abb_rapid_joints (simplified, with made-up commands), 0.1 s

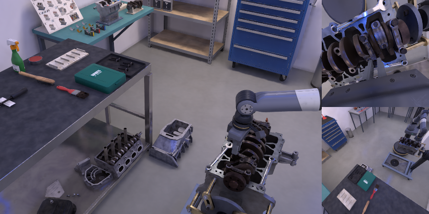R joints -18 52 49 0 79 26, 625 185 1015, 0 0 -100, 14 99 0, 13. Torso joints 530. Base. Camera 481 1103 1864, 37 -71 -60, -88 -47 2
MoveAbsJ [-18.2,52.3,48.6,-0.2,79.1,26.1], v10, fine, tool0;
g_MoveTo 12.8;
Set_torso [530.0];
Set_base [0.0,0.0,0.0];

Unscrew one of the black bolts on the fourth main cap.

MoveAbsJ [-18.1,52.3,48.5,-0.2,79.2,0.1], v10, fine, tool0;
g_MoveTo 0.0;
